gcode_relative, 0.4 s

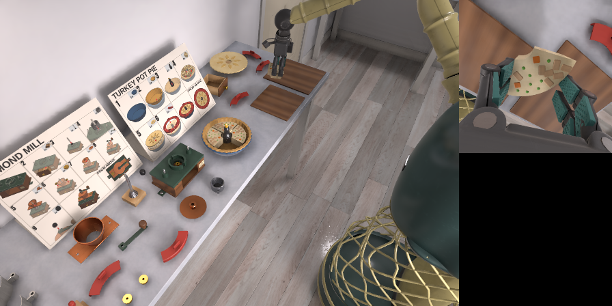R 836 -286 964, 0 0 -100, 34 -94 0, 71. Base. Camera 314 902 1822, 37 -55 -75, -83 -56 0

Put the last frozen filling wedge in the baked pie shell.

G91 G1 X-6.2 Y55.7 Z6.7 A-0.2 B0.0 C-15.2 S65.7
